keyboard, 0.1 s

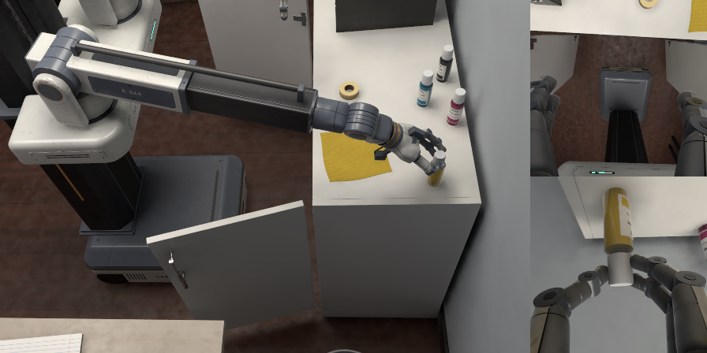R 273 1108 755, 74 67 4, -3 -2 100, 18, tips 0 -17 144, 12 19 146, -12 18 146. L -56 920 1144, 0 100 0, -5 0 -100, 126, tips 0 75 145, 12 -74 147, -12 -74 147. Camera 2014, -9 83 55, 99 11 0

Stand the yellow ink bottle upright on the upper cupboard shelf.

R> r5 x15
